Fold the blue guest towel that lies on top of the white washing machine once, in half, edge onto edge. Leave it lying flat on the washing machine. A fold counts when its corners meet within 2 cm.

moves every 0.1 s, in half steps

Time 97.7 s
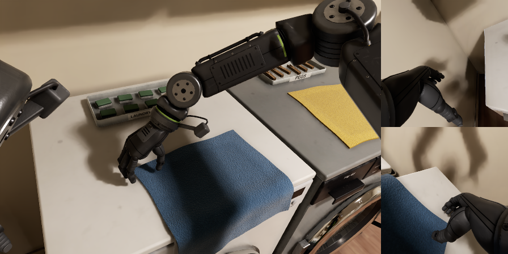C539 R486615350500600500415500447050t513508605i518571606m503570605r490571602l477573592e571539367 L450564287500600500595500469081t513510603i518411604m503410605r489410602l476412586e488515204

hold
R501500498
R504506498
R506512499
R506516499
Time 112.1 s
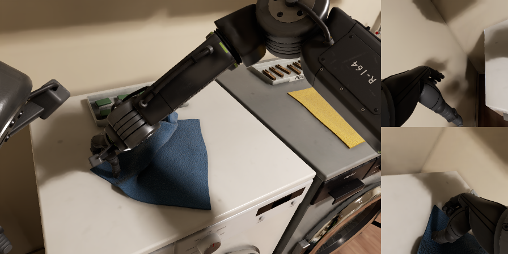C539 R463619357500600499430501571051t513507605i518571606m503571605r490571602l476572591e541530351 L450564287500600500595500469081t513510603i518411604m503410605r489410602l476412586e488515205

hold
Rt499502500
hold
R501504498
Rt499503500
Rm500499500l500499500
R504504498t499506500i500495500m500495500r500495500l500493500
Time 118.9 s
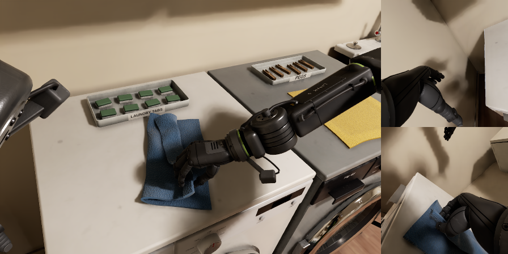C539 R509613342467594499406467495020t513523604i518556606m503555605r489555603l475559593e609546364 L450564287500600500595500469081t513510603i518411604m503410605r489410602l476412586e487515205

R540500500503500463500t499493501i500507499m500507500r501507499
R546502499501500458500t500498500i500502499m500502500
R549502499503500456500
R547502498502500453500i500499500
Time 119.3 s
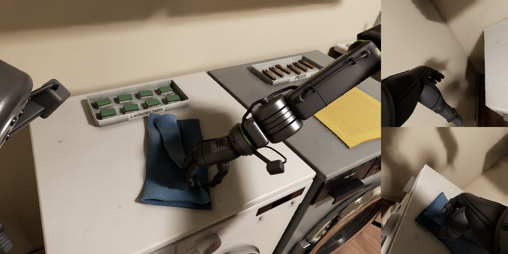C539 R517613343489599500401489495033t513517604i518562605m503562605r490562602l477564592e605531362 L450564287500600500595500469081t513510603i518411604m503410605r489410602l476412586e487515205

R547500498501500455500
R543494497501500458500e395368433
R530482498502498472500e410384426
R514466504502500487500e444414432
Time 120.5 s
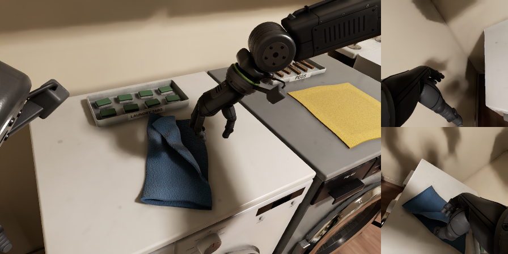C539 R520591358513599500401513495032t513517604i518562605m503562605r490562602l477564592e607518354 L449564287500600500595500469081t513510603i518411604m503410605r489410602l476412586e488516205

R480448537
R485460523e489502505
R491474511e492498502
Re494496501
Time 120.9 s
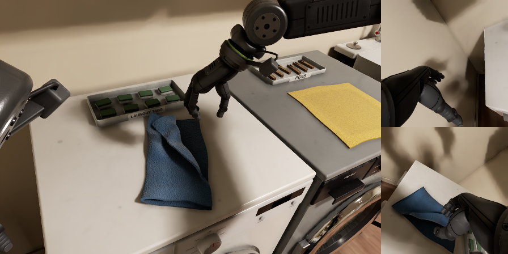C539 R517584363513599500401513495032t513517604i518562605m503562605r490562602l477564592e606520355 L450564287500600500595500469081t513510603i518411604m503410605r489410602l476412586e488516204

R498494499501500503500
hold
hold
hold
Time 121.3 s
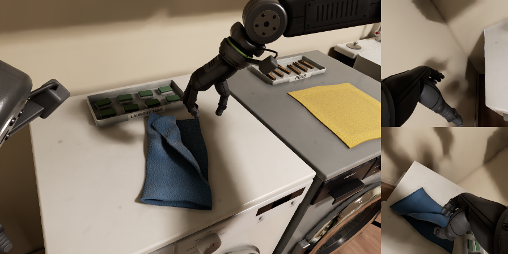C539 R517583364512599501401512495032t513517604i518562605m503562605r490562602l477564592e606520355 L450564287500600500595500469081t513510603i518411604m503410605r489410602l476412586e487515204

R486504510500492500500
R469510522500484500500
R450524539499474502500
R441536550501468503500e435566548
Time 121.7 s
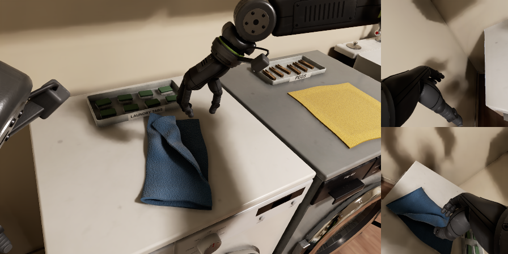C539 R512584367512599501402512487032t513517604i518562605m503562605r490562602l477564592e602525360 L450564287500600500595500469081t513510603i518411604m503410605r489410602l476412586e487515205

R436548554499464504500e424564543
R438558555499462504500e416552533
R441568550499462504500
R447576544499464504500
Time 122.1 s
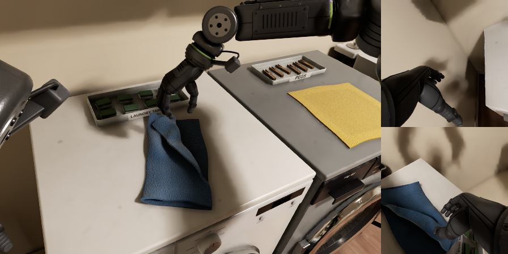C539 R502594376510599502406510466032t513517604i518562605m503562605r490562602l477564592e589534366 L450564287500600500595500469081t513510603i518411604m503410605r489410602l476412586e488515204

R455578535501472506500
R465574527501482506500
R477562516
R488548507502496501500
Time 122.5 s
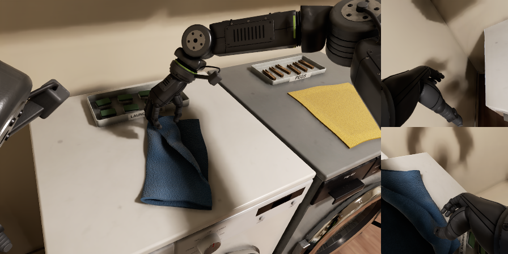C539 R495606382508600503411508455032t513517604i518562605m503562605r490562602l477564592e578539368 L450564287500600500595500469081t513510603i518411604m503410605r489410602l476412586e488515204

R496528499502498501500
R499512497
hold
hold
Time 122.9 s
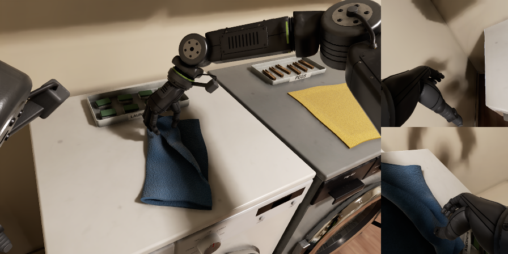C539 R494610383507600504412508454032t513517604i518562605m503562605r490562602l477564592e576541368 L450564287500600500595500469081t513510603i518411604m503410605r489410602l476412586e488515204

hold
R503500488506500492500
R505504477508500484500
R506512473513500477500
R506518473513500477500
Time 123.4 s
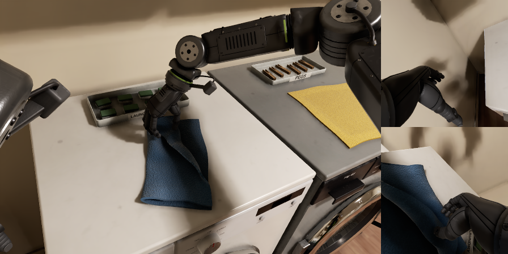C539 R495611380514599507412516454032t513517604i518562605m503562605r490562602l477564592e573538367 L450564287500600500595500469081t513510603i518411604m503410605r489410602l476412586e488515204

R505522482509500482500
R503520488
R504514493
R502506497
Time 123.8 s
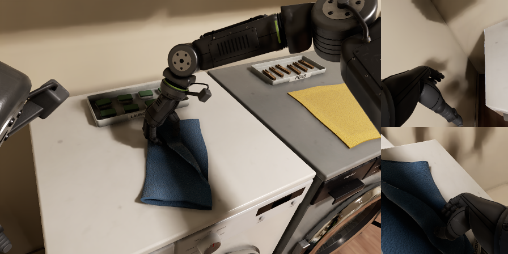C539 R495615378522597511414525455032t513517604i518562605m503562605r490562602l477564592e570536366 L450564287500600500595500469081t513510603i518411604m503410605r489410602l476412586e488515204

hold
hold
hold
R504498498t500502500i500498500m500497500r500498500l500497500
R506498499t500505500i500496500m500495500r500496500l500495500
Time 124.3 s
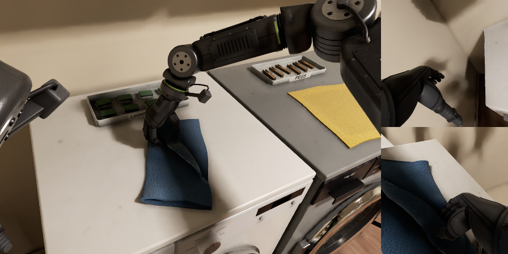C539 R495615378522597511414525455030t513518604i518560605m503560605r490561602l476562592e569536366 L450564287500600500595500469081t513510603i518411604m503410605r489410602l476412586e488515204

R508498498i500496500m500495500r500496500l500494500
R509498501t500504500i500496500m500495500r500496500l500495500
R509498501t500503500i500496500m500495500r500496500l500495500
R509498501t500503500i500496500m500495500r500496500l501495500
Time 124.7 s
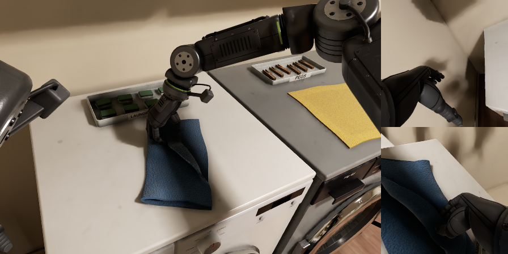C539 R497615379522597511414525455019t513523604i517555605m503554605r490556602l476555592e571537366 L450564287500600500595500469081t513510603i518411604m503410605r489410602l476412586e488515204

R509498501t500504500i500496500m500495500r500496500l501495500
R509498501i500496500m500495500r500496500l500495500
R509498501t500504500i500496500m500495500r500496500l500495500
R509498501t499504500i500496500m500495500r500496500l500495500
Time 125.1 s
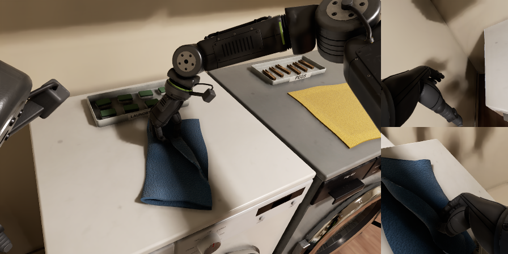C539 R498615379522597511414524455011t513526604i517551605m503548606r490551602l477550592e572537366 L450564287500600500595500469081t513510603i518411604m503410605r489410602l476412586e488515204

R509498501t499504500i500495500m500494500r500496500l500495500
R509498501t500504500i500495500m500494500r500496500l500495500
R507498500t500505500i500495500m500494499r500496500l500495500
Rt500505500i500495500m500494499r500495500l500495500
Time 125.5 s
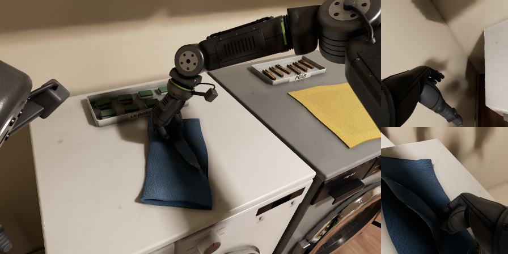C539 R499615380522597511414524455000t513532605i518545606m503541605r490546602l476542592e573537366 L450564287500600500595500469081t513510603i518411604m503410605r489410602l476412586e488515204

Rt500505500i500495499r500495500
Rt500505500i500494498r500495500
Rt500506500r500495500
Rt500507499
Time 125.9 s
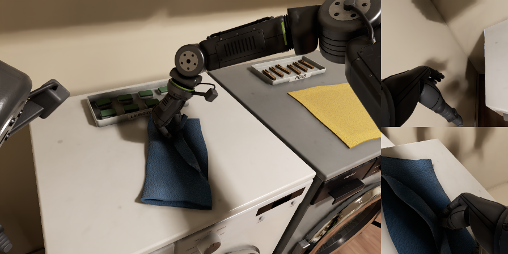C539 R499615380522597511414525455000t512534606i518542605m503539606r489540602l476540592e573537366 L450564287500600500595500469081t513510603i518411604m503410605r489410602l476412586e488515204

Rt501509497i499498499m500497499
Rt502518493i499492497m501495497
Rt503525489i498487495m501493496
Rt503525489i498485494m501493496
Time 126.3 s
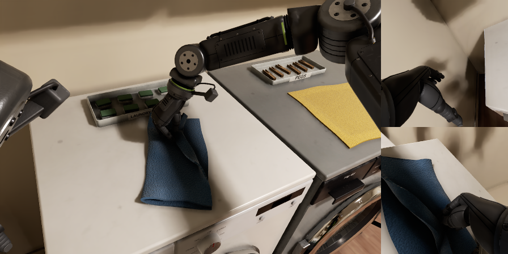C539 R499615380522597511414525455000t512543603i521540605m503537605r489538602l476540592e573537366 L450564287500600500595500469081t513510603i518411604m503410605r489410602l476412586e488515204

Ri496486494
Rt503516492i496490496
hold
Ri499488494
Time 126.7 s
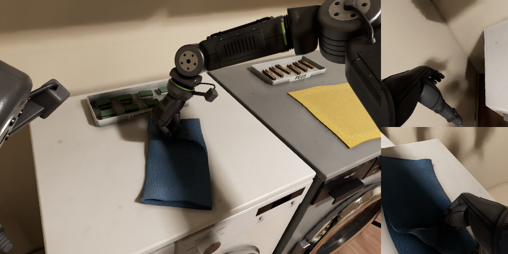C539 R499615380522597511414525455000t510546602i516540605m504532601r489538602l476540592e573537366 L450564287500600500595500469081t513510603i518411604m503410605r489410602l476412586e488515204

hold
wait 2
Rt502491503i501502501m499509504r500504500l500502500
Rt501490502m499510503l501504500
Ri501501501r500503500
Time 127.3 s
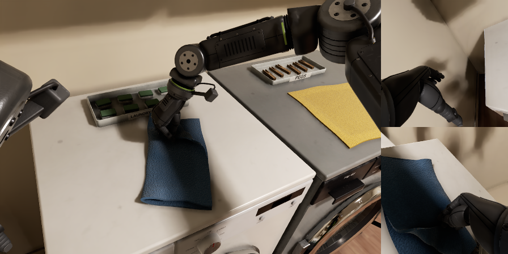C539 R499615380522597511414525455000t511546601i518542605m504534601r489542602l477542592e573537366 L450564287500600500595500469081t513510603i518411604m503410605r489410602l476412586e488515204

Rt500492502i501500500l500502500
Rt499493501i501500500
Rm498508505
Rt498494501i501500500
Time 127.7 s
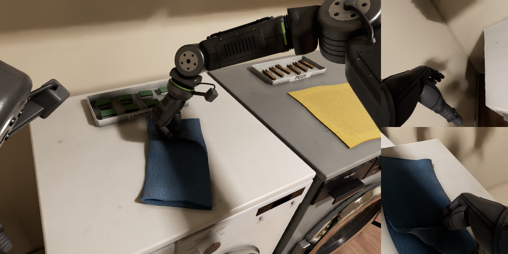C539 R499615380522597511414525455000t512544600i519540605m504533600r489542602l477544592e573537366 L450564287500600500595500469081t513510603i518411604m503410605r489410602l476412586e488515204

Rt498496501m498508505
R504496498i502501500m497508505
R512496503t497490502i502505502m497512506r500505501l499505501
R522496510t497479502i502515503m497522506r500513501l499511501e512498500
R529496517t497472502i503520504m497527506r499515500l500514500
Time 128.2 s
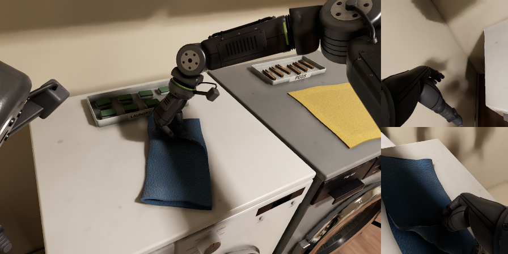C539 R500615381522597511414525455000t513543599i521542606m503536600r489548603l476549593e574537367 L450564287500600500595500469081t513510603i518411604m503410605r489410602l476412586e488515204

R531494518t497473503i501519502m498524505r499514500l501512499
R529484517t500486501i498509499r500508499
R526470512502502501500t501495501i499507499m501505500r501505500l501506500
R519446503501510503500i499507499
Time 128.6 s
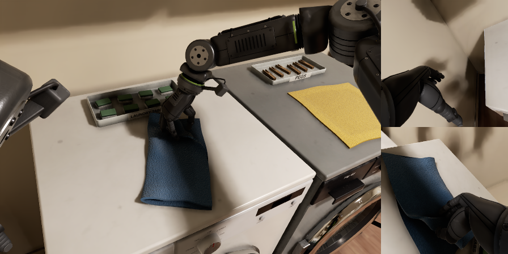C539 R505613384522597511414524455030t510517602i521559608m502560605r489561602l477561592e579537367 L450564287500600500595500469081t513510603i518411604m503410605r489410602l476412586e488515204

R513422492499518504500t501500501i498503499l500503500
R516400472498528506500m501500500
R521390454497534508500t501500501m501500500e567458482
R526400438496534509500t501500501i499500499e570454477
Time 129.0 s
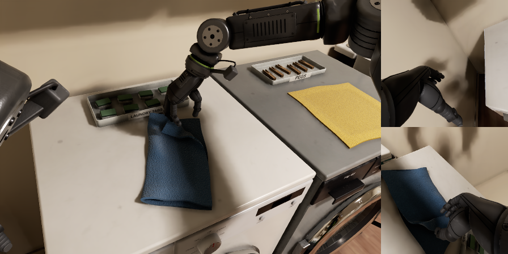C539 R507599381519598508408521467033t511516603i519562607m503562606r490562603l477564592e588533366 L450564287500600500595500469081t513510603i518411604m503410605r489410602l476412586e488515204

R529416431496532509500
R528440435497526508500t501501501i499500499
R525458444497520505500
R517476463
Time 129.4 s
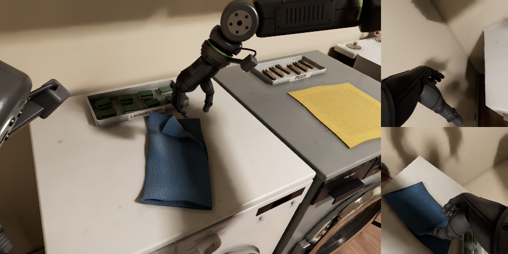C539 R511587371515599504403515482032t512517605i518561605m503562606r490562603l477564592e599525361 L450564287500600500595500469081t513510603i518411604m503410605r489410602l476412586e487515204

hold
R503496492500502500500
hold
hold
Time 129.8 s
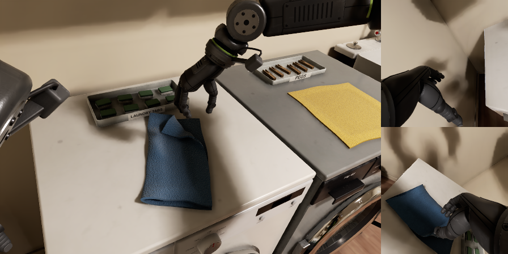C539 R512586368515599503402515485032t512517605i517561605m503562606r490562603l477564592e600524360 L450564287500600500595500469081t513510603i518411604m503410605r489410602l476412586e487515205

R502498497
R496500507499502497500t501495500i500505500m500505500r500505500l500505500
R484506528500508493500t501491500i500509500m500509500r500509500l501507500
R469516551500514488500
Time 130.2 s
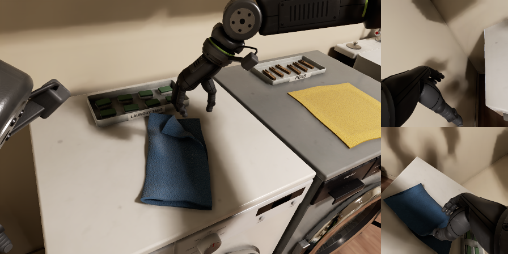C539 R511587371517598502402517487044t513511605i517568605m503568606r490569603l477570592e598524360 L450564287500600500595500469081t513510603i518411604m503410605r489410602l476412586e487515204

R457530570500520481500t500495500l500504500
R450542580502524479500
R449556581501528477500e378504503
R452570576502528479500e377516501
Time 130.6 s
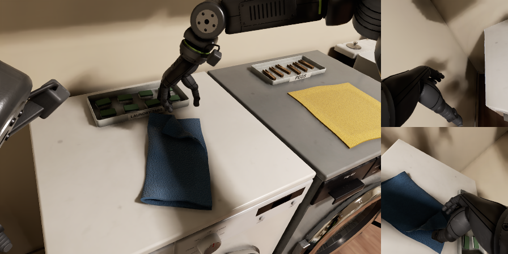C539 R503594384530595499405530500050t513508605i517570605m503571606r490571603l477573592e582524362 L450564287500600500595500469081t513510603i518411604m503410605r489410602l476412586e487515204

R457582565500524481500
R467586550502518487500
R480582535503510492500
R490568519
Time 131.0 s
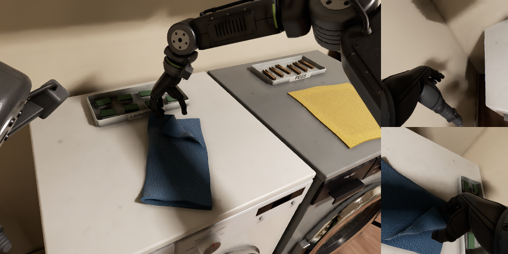C539 R498608393537593495408538510050t513508605i517570605m503571606r490571603l477572592e566530363 L449564287500600500595500469081t513510603i518411604m503410605r489410602l476412586e488515204

R496550509
R499530502
R500514500
hold
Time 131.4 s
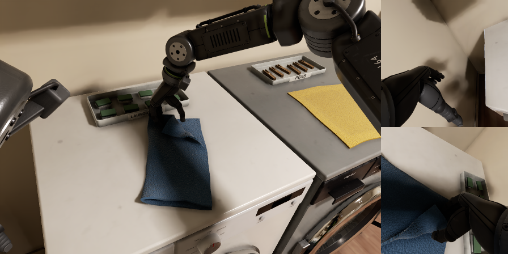C539 R497613394537593496408537510050t513508605i517570605m503571606r490571603l477572592e563534363 L450564287500600500595500469081t513510603i518411604m503410605r489410602l476412586e488515204

hold
R502498497
hold
R503498495
R513498492500502500500
R524500485
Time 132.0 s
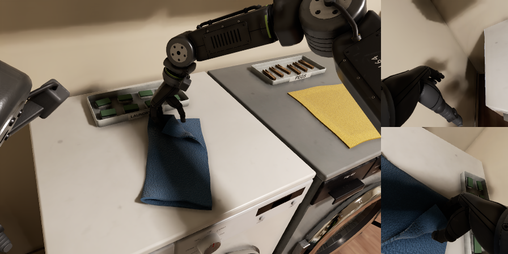C539 R498614393537593496408537510050t513508605i517570605m503571606r490571603l477572592e564533363 L450564287500600500595500469081t513510603i518411604m503410605r489410602l476412586e488515204

R533498483
R535494483
R527484489
R520474494e517484497
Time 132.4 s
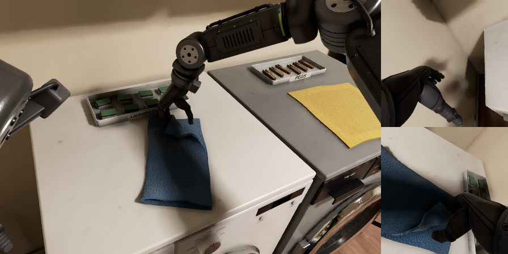C539 R503613391537593496408537511050t513508605i517570605m503571606r490571603l477572592e569531364 L450564287500600500595500469081t513510603i518411604m503410605r489410602l476412586e488515204

R518466502
R521464509
R528468516
R535476523
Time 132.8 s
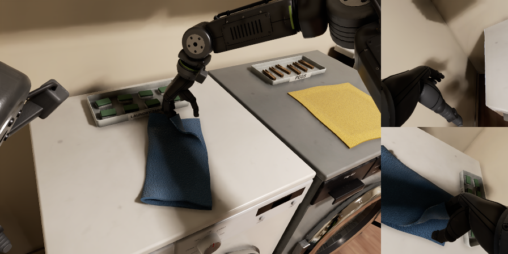C539 R507607393537593496408537511050t513508605i517570605m503571606r490571603l477572592e573529364 L450564287500600500595500469081t513510603i518411604m503410605r489410602l476412586e488515204

R540488526
R542502528
R542514528
R540520526
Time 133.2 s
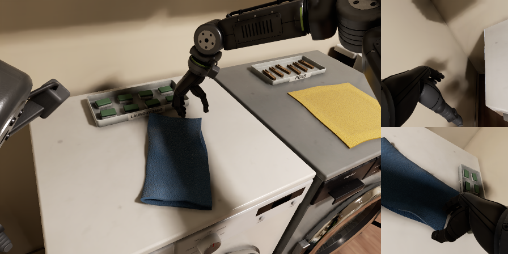C539 R513608398537593496408537511050t513508605i517570605m503571606r490571603l477572592e578531365 L450564287500600500595500469081t513510603i518411604m503410605r489410602l476412586e488515204

R538522525
R538520525
R535514520
R529502517
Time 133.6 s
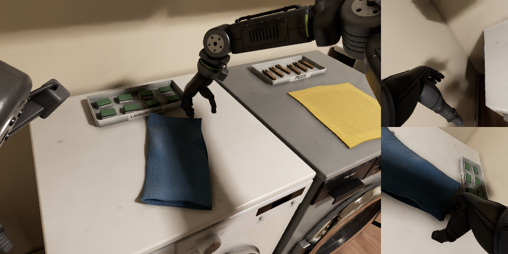C539 R519611403537593495408537511050t513508605i517570605m503571606r490571603l477572592e582535366 L450564287500600500595500469081t513510603i518411604m503410605r489410602l476412586e488515204

R521482509501498503500e514498500
R514462500501496506500
R504438486502494508500
R497422472501492510500
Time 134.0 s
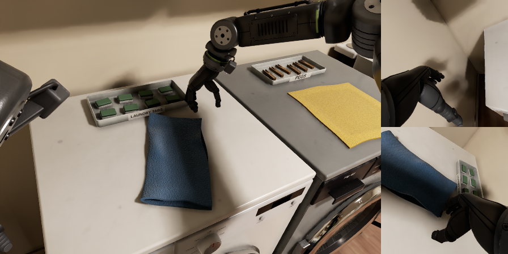C539 R521605403534594497406534509050t513508605i517570605m503571606r490571603l477572592e587534366 L450564287500600500595500469081t513510603i518411604m503410605r489410602l476412586e488515204

R485414447500488514500
R473414425499486516500e531464482
R463426406501486517500
R457438398501486517500
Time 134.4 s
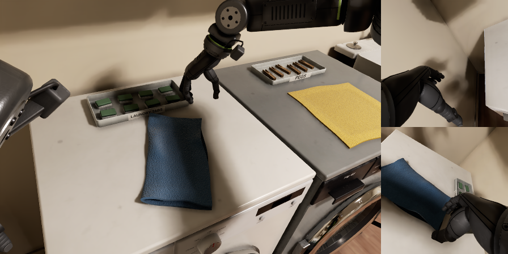C539 R516592391525597500403525502050t513508605i517570605m503571606r490571603l477572592e593528363 L450564287500600500595500469081t513510603i518411604m503410605r489410602l476412586e487515204

R456454397501488517500
R460466404499488516500
R466476420498492513500e497480491
R474484437498494511500
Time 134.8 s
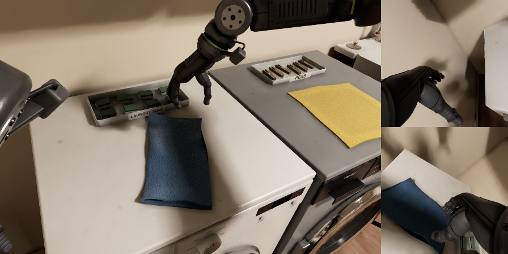C539 R509587377517599501402517496050t513508605i517570605m503571606r490571603l477572592e595524361 L450564287500600500595500469081t513510603i518411604m503410605r489410602l476412586e488515204

R483490460498496506500
R493496478
hold
hold
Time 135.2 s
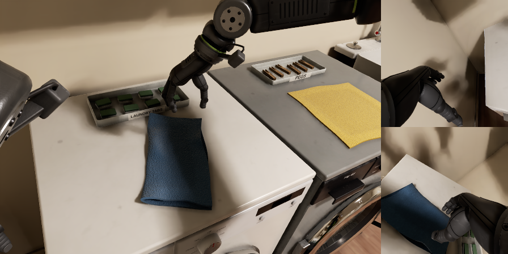C539 R507586373515599501401515494050t513508605i517570605m503571606r490571603l477572592e594522360 L450564287500600500595500469081t513510603i518411604m503410605r489410602l476412586e488515204

hold
hold
hold
hold
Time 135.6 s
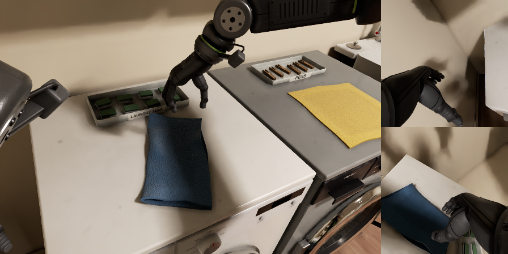C539 R507586373515599501401515494050t513508605i517570605m503571606r490571603l477572592e594522360 L450564287500600500595500469081t513510603i518411604m503410605r489410602l476412586e488515204

hold
hold
hold
hold
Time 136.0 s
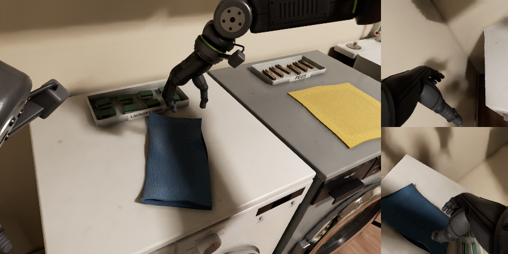C539 R507586373515599501401515494050t513508605i517570605m503571606r490571603l477572592e594522360 L450564287500600500595500469081t513510603i518411604m503410605r489410602l476412586e488515204

done
